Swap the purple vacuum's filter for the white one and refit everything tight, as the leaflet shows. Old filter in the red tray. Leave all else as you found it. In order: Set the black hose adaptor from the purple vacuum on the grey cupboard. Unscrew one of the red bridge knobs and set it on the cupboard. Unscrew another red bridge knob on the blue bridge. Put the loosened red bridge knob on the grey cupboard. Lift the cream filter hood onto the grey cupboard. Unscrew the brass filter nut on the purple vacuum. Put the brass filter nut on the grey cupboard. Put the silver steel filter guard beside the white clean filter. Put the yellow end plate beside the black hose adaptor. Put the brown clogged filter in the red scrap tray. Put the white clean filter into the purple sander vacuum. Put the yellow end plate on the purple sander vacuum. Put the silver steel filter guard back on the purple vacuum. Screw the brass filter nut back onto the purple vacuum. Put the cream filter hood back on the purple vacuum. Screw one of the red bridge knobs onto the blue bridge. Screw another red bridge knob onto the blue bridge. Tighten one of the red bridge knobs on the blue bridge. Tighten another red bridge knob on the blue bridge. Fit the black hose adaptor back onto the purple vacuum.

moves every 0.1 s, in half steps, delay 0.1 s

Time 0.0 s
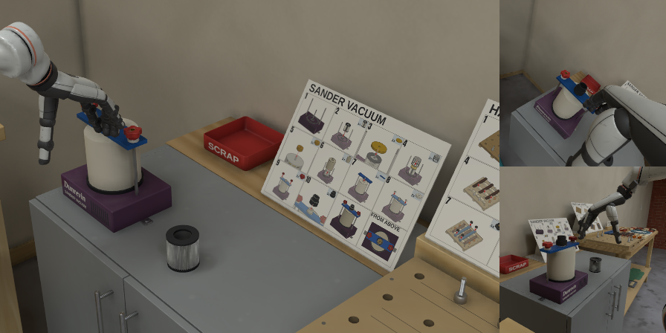C531 R411712631500600500559500581136t521485675i530648677m506649678r482650673l460647646e294661605

hold
R500494500
R500482500e500482500
R500466500e500464500
R500454500e500456500
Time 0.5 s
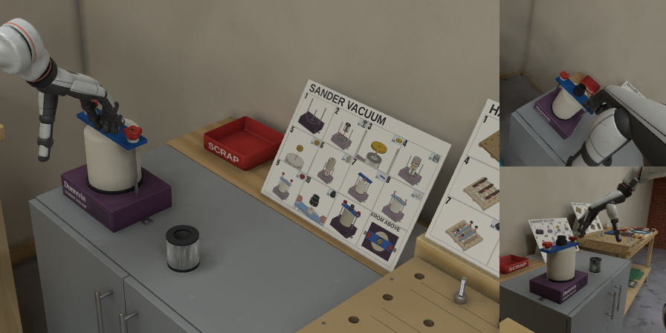C531 R411709631500600500559500581136t521485675i530648677m506649678r482650673l460647646e294660605

R500446500e502456500
R500450500e500458500
R500458500e500458500
R500462500e500460500
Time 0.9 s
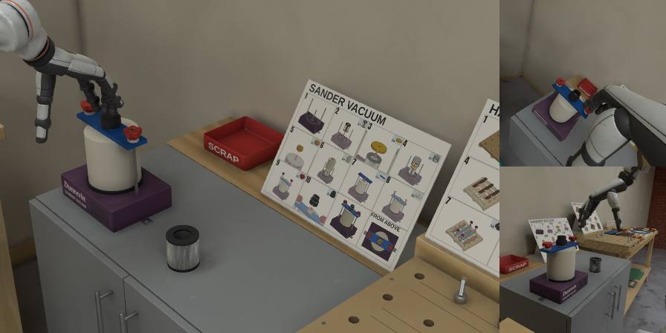C531 R411698631501600500559500581136t521485675i530648677m506649678r482650673l460647646e294650605

R500462500e500458500
R498474500e498462500
hold
hold
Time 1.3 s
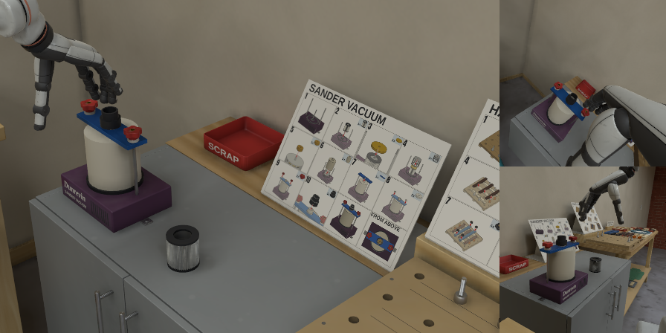C531 R411692631500600500559500581136t521485675i530648677m506649678r482650673l460647646e294641605

hold
hold
hold
B501498500
B507491500
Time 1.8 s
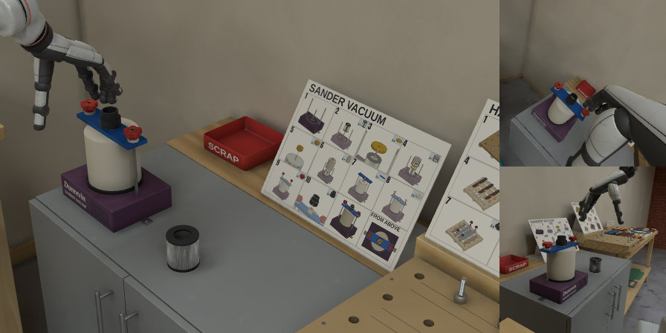C531 R411692631500600500559500581136t521485675i530648677m506649678r482650673l460647646e294641605

B516481500
B520475500
B517479500
hold
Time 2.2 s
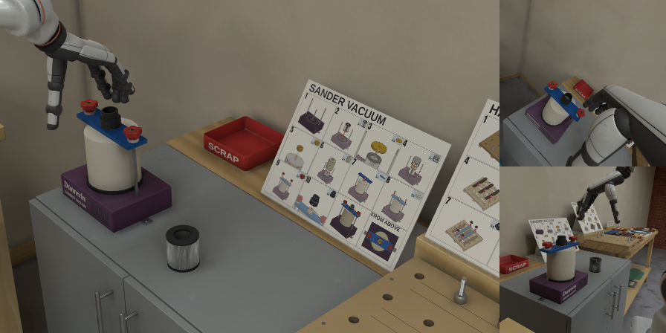C531 R420692631501600500559500581136t521484675i530648677m506649678r482650673l460647646e302641605

hold
hold
hold
hold
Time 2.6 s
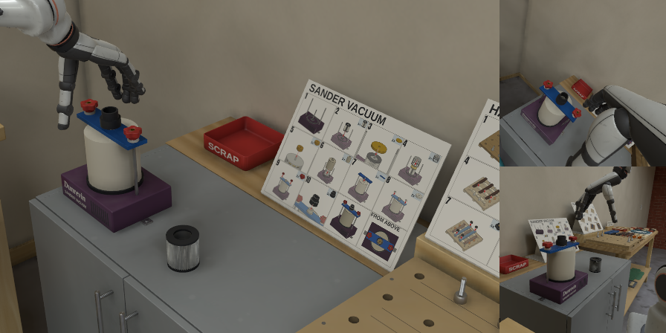C531 R423691631500600500559500581136t521484675i530648677m506649678r482650673l460647646e306641605

R502500500
hold
hold
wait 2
Ri501500500m501500500r500485502l500497502
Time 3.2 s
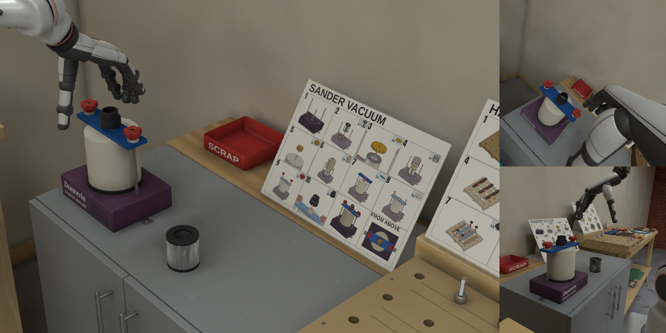C531 R423692631500600500559500581136t521484675i530648677m506649678r482650673l460647646e306641605

Ri503500500m502500500r501441491l502469509
Ri503500500m503500500r502417458l509424494
Rr503431425l510415454
Rr502470436l506447436
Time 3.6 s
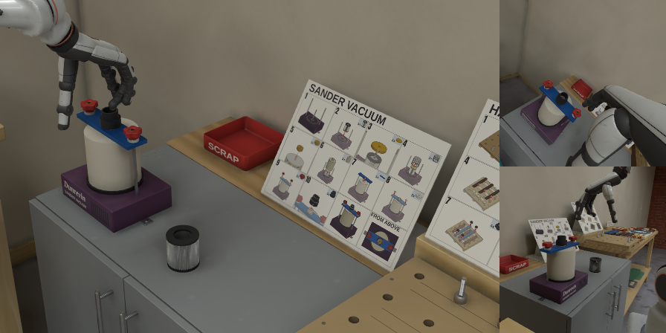C531 R423692631500600500559500581136t521485675i533648677m508649678r484572645l466586649e306641605

Rr501495467l501487453
Ri501500500r501500492l500502479
Ri501498501r501500497l501501493
R501494506t500506501i500491501m500494500l501501495
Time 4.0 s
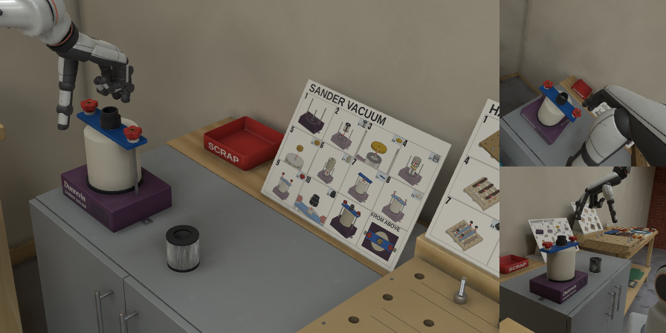C531 R423692631501600500559500581136t521484675i534648677m509649678r486557596l469555588e306641605

R502482518500498500500t500511502i500486501m500488500
R502480543500496502500t500512501i500488500m500488500
R503488571500496502500t500512500i500490499m500488500
R504502591500494500500t500510500i500489500m500488500
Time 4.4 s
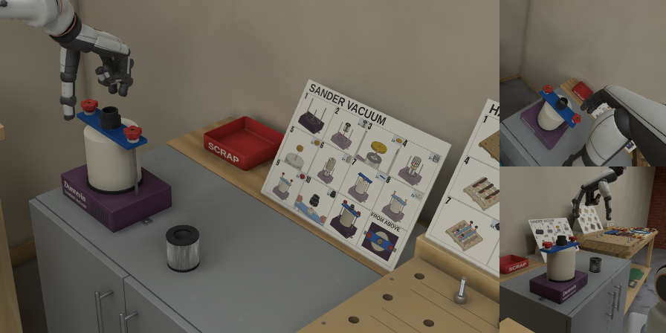C531 R423689638500600500557501582117t521497677i534633678m509637678r486557594l470556584e307641604

R505514601500494498500t500511500i500488500m500488500
R507530598502494498500t500511500i500487500m500488500
R506542596502494498500t500510500i500488500m500488500
R504550577502494498500t500510500i500488500m500488500
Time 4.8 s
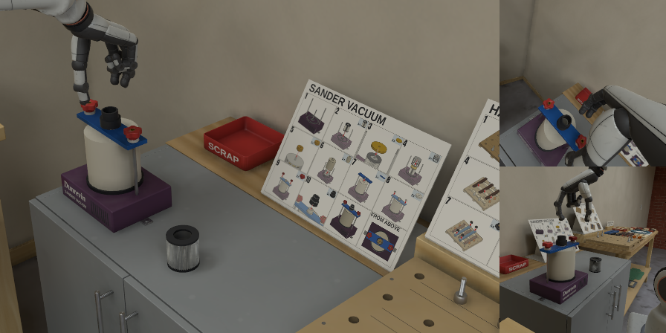C531 R424693659499600499554501584087t522511677i533617678m509621678r486557594l470556584e312640601

R501552553504496499500t500510500i500495500m500488500
R501544526504498499500t500510500i500495500m500495500
R499530508t500509500m500495500
R500516500t500503499i500495499m500497499r500500499
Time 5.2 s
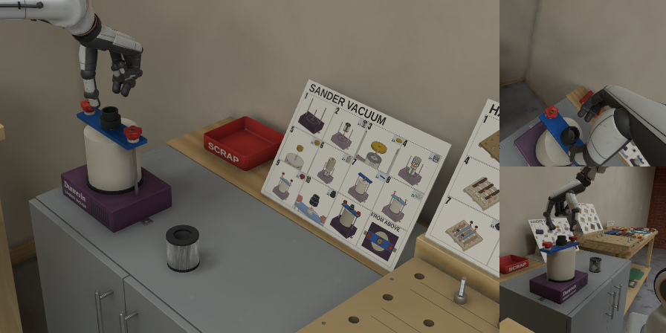C531 R425703669500600499551501586064t522523677i533608678m509609678r486557594l470556584e317639601

R500506498t501516497i499489498m500489497r500501496l501500497
Rt500501500i500499500m500499500r499500500l501500500
Rt500511499i500497500m500496500r500500499l500500499
Rt499493501i501506501m500505502r500500502l500500502
